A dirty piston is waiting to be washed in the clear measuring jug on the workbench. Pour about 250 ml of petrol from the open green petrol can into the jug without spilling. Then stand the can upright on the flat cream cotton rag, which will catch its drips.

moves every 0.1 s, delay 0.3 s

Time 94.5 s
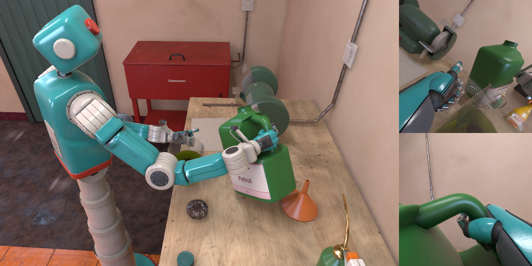C537 R548622413536521591584450478000t524543567i513523547m504522547r494519544l486519543e469638387 L490654437551490414414495450000t537434552i514475542m503474540r492474538l481470537e404650465

Rr500509491 L497495503
Rm500507489 L496493508
L496491513499499501500
L495489517500498501500
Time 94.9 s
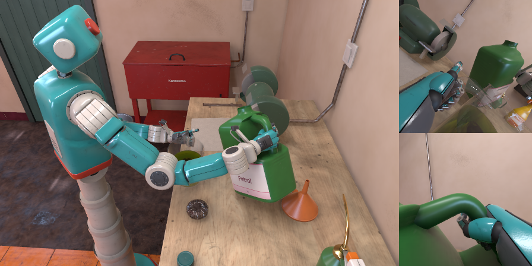C537 R548622413536521591584450478000t524543567i513523547m504522547r494519544l486519543e469638387 L490654437551490414414495450000t537434552i514475542m503474540r492474538l481470537e404650465

Rm499507490 L494485521500498501500
L494483525500498501500
L496480526500498501500
Rr499509491l499508486 L497479526500498501500
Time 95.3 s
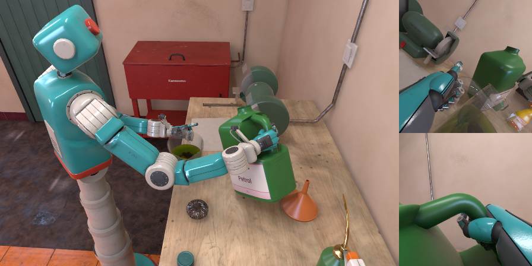C537 R548622413536521591584450478000t524543567i513523547m504522547r495519544l486519543e469638387 L489650443552491415415495448000t537434552i514475542m503474540r492474538l481470537e403649471

Rm500507490 L497477526500497501500
Rt499504497 L497477525501497501500
L498476525501498500500
L499476525500498500500t501500500
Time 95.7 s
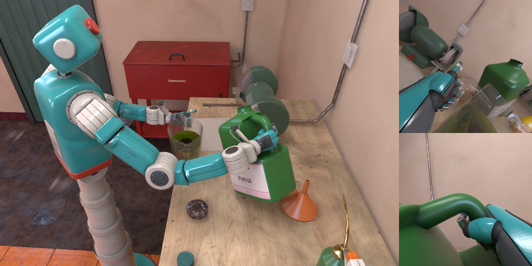C537 R548622413536521591584450478000t524543567i513523547m503522547r494519544l486519543e469638387 L488643454555493417416495446000t537434552i514475542m503474540r492474538l481470537e401644483

R495498503 L499476524500498500500t502501500l500500499
R491499507 L498476524501498500500t501501500i500499496
R487500511500501501500 L498476525501498500500m501498496
R484500515500502501500m501507490 L498475525500498500500
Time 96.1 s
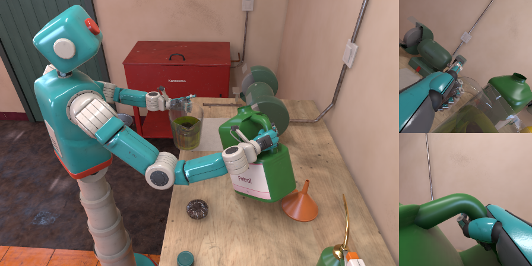C537 R548622413537521591584450478000t524543567i513523547m503522547r494519544l486519543e469638387 L488634465558495418418496443000t537434552i514475542m503474540r492474538l481470537e401635493

R481500519 L500475524501498500500t499500500
R479500521500501500500 L503475523502497500500
R479501521500502500500r498509491 L507475521503497501500t501500500
R479501521500502501500m500507490 L510475519504498501500e512480500
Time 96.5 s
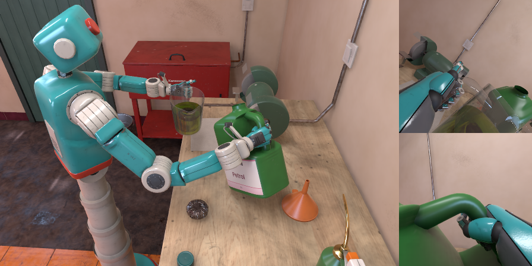C537 R543623418538521590584451476000t524543567i513523547m504522547r494519544l486519543e465642387 L489624475560497420420497440000t538435552i514475542m503474540r492474538l481470537e400626500

R478501522500502501500 L512474517504498501500t502500500
R478501522 L513475517504498501500
R479500522500501501500t498503498 L513475516504498501500r500499497
R479500521499502501500i501507487 L512477515504498501500
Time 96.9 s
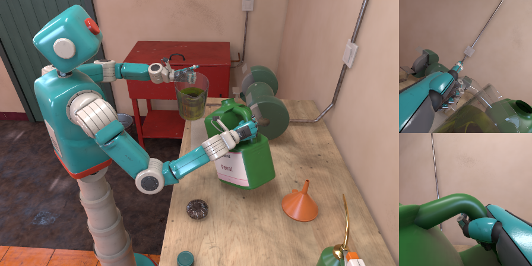C537 R535624427541521589583450474000t524543567i513523547m504522547r494519544l486519543e459648391 L493615484562503422422501438000t538435552i514475542m503474540r492474538l481470537e402616502

R481500519r500509491e488506516 L510479512504498501500
R483500516500501500500e491504509 L508482510503499501500t501501501
R486500512e494502507 L505486507502499500500t503502501
R490500509500501501500t499504498m499507491e496501506 L502489504501499500500
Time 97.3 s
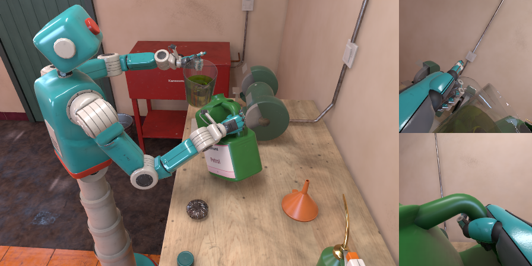C537 R527625437543522588582450472000t524543567i513523547m504522547r494519544l486519543e452652399 L500606491564509424423505436000t539435552i514475542m503474540r492474538l481470537e409609500

R493499505e500500505 L499493502
R496498502e502499503
Re503498502 L496497499
Ri501507488l500509486
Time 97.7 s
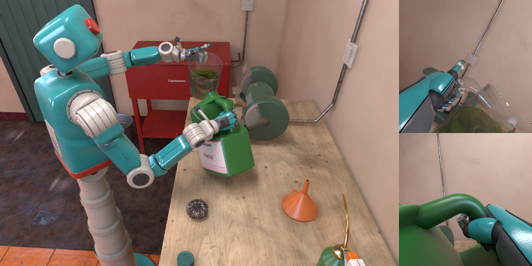C537 R523625442544521587582450470000t524543567i513523547m503522547r494519544l486519543e448654402 L503601494565513425424507435000t541436553i514475542m503475540r492474538l481470537e414606497

Rm500507490
L495498499500500500500
hold
hold
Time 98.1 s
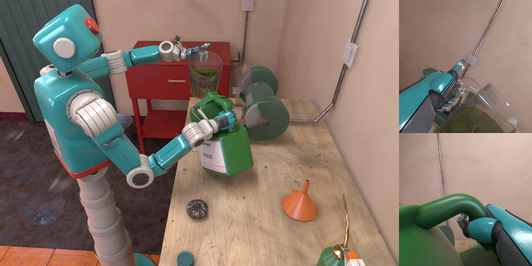C537 R523625442544521587582451470000t524543567i513523547m503522547r494519544l486519543e448654402 L503601494565512425424507435000t542437553i514475542m503475540r492474538l481470537e414605496

hold
Rm501507490 L496498498
hold
hold
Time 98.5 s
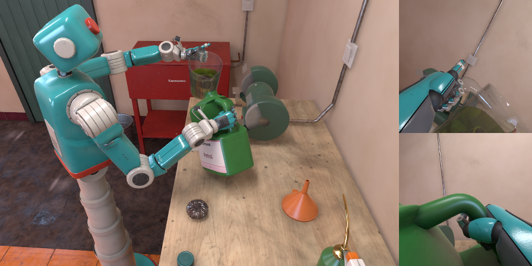C537 R523625442544521587582451470000t524543567i513523547m503522547r494519544l486519543e448654402 L503601495565513425424507436000t542437553i514475542m503475540r492474538l481470537e414605496

Rr499509491
hold
hold
Rm500507490l499508486
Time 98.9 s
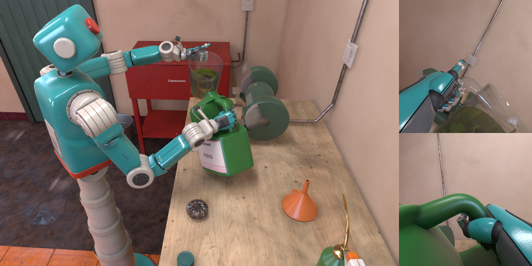C537 R523625442544521587582451470000t524543567i513523547m504522547r494519544l486519543e448654402 L504601494565513425424507435000t542437553i514475542m503475540r492474538l481470537e414605496

hold
hold
hold
hold
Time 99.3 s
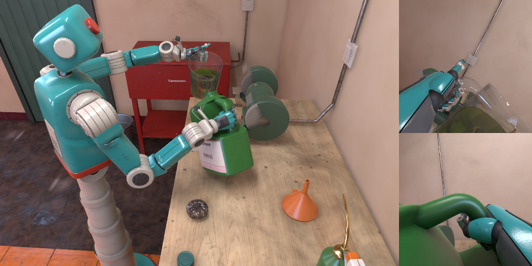C537 R523625442544521587582451470000t524543567i513523547m504522547r494519544l486519543e448654402 L503601494565513425424507435000t542437553i514475542m503475540r492474538l481470537e414605496

Rm499507490
hold
hold
Ri502507488
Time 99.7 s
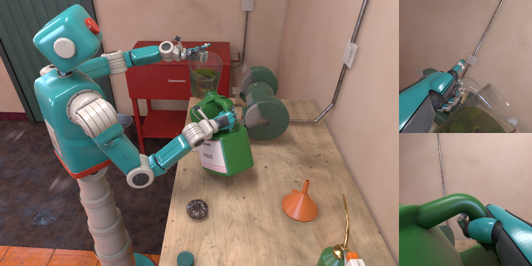C537 R523625442544521587582451470000t524543567i513523547m504522547r494519544l486519543e448654402 L503601494565513425424507435000t542437553i514475542m503474540r492474538l481470537e414605496

hold
Rm500507490
hold
hold
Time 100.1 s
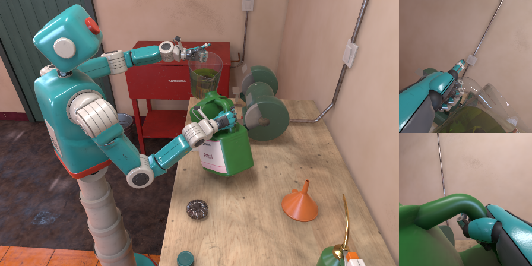C537 R523625442544521587582451470000t524543567i513523547m503522547r494519544l486519543e448654402 L503601494565513425424507435000t542437553i514475542m503474540r492474538l481470537e414605496

Rt498505497
hold
Rm501507490
Ri501507488
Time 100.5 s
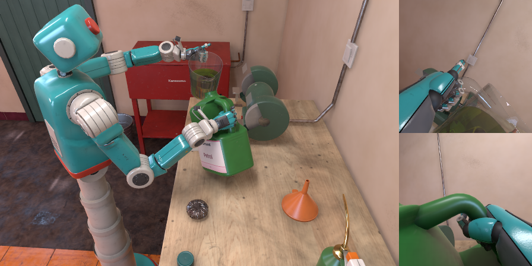C537 R523625442544521587582451470000t524543567i513523547m503522547r494519544l486519543e448654402 L503601494565513425424507435000t542437553i514475542m503474540r492474538l481470537e414605496

hold
hold
hold
Rm500507490
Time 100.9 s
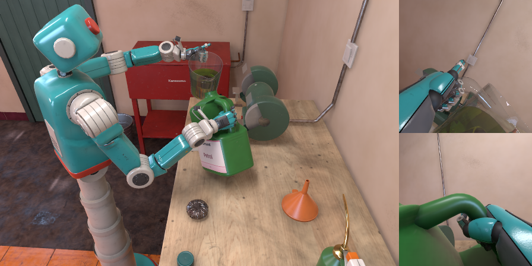C537 R523625442544521587582451470000t524543567i513523547m504522547r494519544l486519543e448654402 L503601494565513425424507435000t542437553i514475542m503474540r492474538l481470537e414605496

Rl500509486
hold
hold
Rr498509491
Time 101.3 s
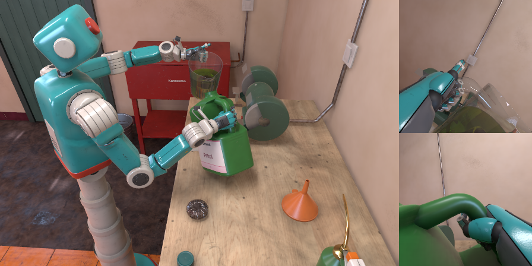C537 R523625442544521587582451470000t524543567i513523547m504522547r494519544l486519543e448654402 L503601494565513425424507435000t542437553i514475542m503474540r492474538l481470537e414605496

Rm499507490
hold
hold
Rt499504498
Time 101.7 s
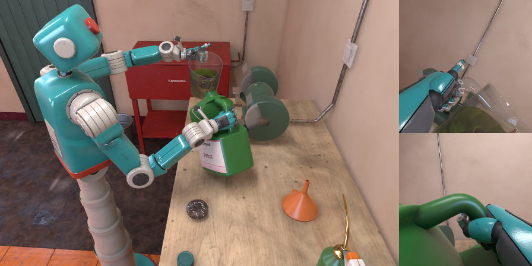C537 R523625442544521587582451470000t524543567i513523547m504522547r494519544l486519543e448654402 L503601494565513425424507435000t542437553i514475542m503474540r492474538l481470537e414605496

Rr499509491
Rm500507490
Rr500509491l499508486
hold
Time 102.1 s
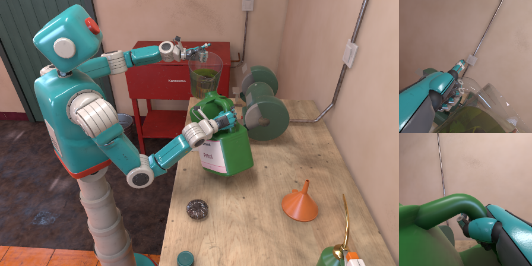C537 R523625442544521587582451470000t524543567i513523547m503522547r493519544l486519543e448654402 L503601494565513425424507435000t542437553i514475542m503474540r492474538l481470537e414605496

hold
hold
hold
Rm501507490
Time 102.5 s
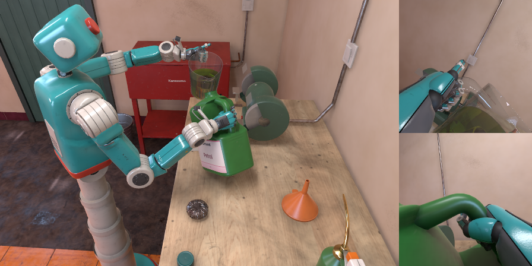C537 R523625442544521587582451470000t524543568i513523547m503522547r494519544l486519543e448654402 L503601494565513425424507435000t542437553i514475542m503474540r492474538l481470537e414605496

hold
Rt498504497
hold
hold
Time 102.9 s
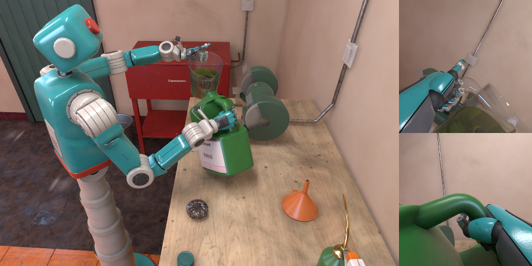C537 R523625442544521587582451470000t524543568i513523547m504522547r494519544l486519543e448654402 L503601494565513425424507435000t542437553i514475542m503474540r492474538l481470537e414605496

Rm500507490
hold
hold
hold
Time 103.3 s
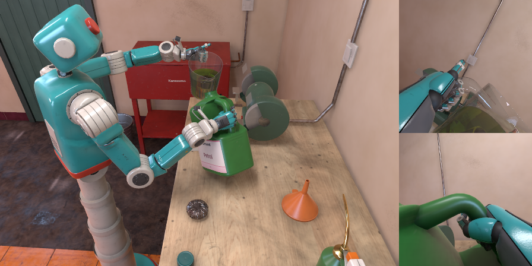C537 R523625442544521587582451470000t524543567i513523547m504522547r494519544l486519543e448654402 L503601494565513425424507435000t542437553i514475542m503474540r492474538l481470537e414605496

hold
hold
Ri501508489m499507490
hold
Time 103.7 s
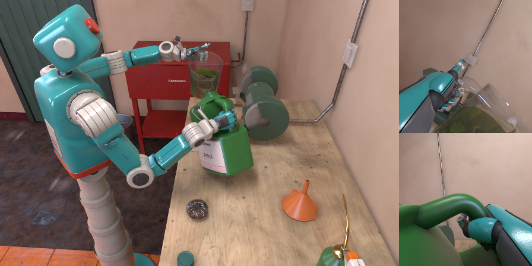C537 R523625442544521587582451470000t524543567i513523547m504522547r494519544l486519543e448654402 L503601494565513425424507435000t542437553i514475542m503474540r492474538l481470537e414605496

hold
Rl500509486
hold
Rm500507490 L495497498500500500500
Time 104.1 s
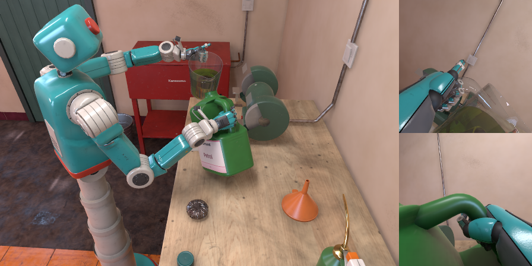C537 R523625442544521587582451470000t524543567i513523547m503522547r494519544l486519543e448654402 L503601494565513425424507435000t542437553i514475542m503474540r492474538l481470537e414605496

L494497498502500501500
L494496497503500501500
L494496496503500501500
L494496496503500501500
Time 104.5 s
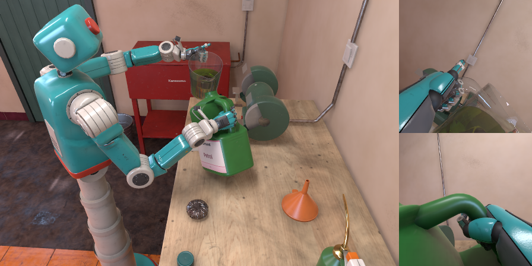C537 R523625442544521587582451470000t524543567i513523547m503522547r494519544l486519543e448654402 L503601494565513425424508436000t542437553i514475542m503474540r492474538l481470537e414605496

L494495496503500501500
Rm501507490 L494495496503500501500
Ri502507488 L494496497504500500500
Rl499508486 L495496497504500500500
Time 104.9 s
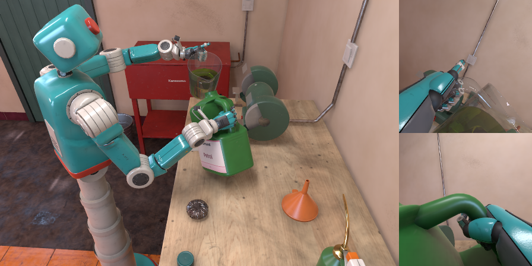C537 R523625442544521587582451470000t524543567i513523547m503522547r494519544l486519543e448654402 L503600493565518426424510436000t542437553i514475542m503474540r492474538l481470537e413604497

Rt499503498 L495495496503500501500
Rm500507490 L495495495503500501500
Ri501507488 L495496495504500501500
L496496495504499501500
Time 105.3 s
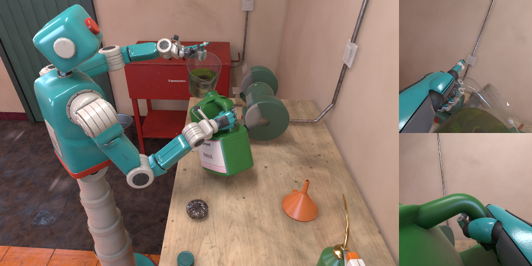C537 R523625442544521587582451470000t524543567i513523547m504522547r494519544l486519543e448654402 L502599493565523427424514437000t542437553i514475542m503474540r492474538l481470537e412602498

L496495495504499501500
L496495496504500501500
L496496496503500501500
Rm499507490r498509492 L497496496503500501500
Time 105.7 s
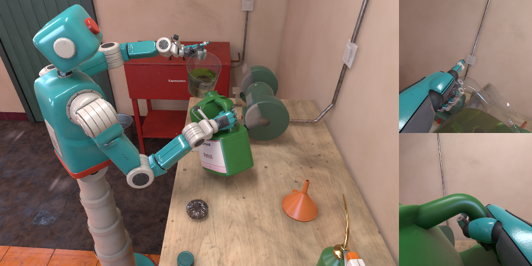C537 R523625442544521587582451470000t524543567i513523547m504522547r494519544l486519543e448654402 L502598491565528429424516437000t542437553i514475542m503474540r492474538l481470537e412599498

Rt498504498 L496496496503500501500
L496496496
L496496497502500500500
Rm500507490
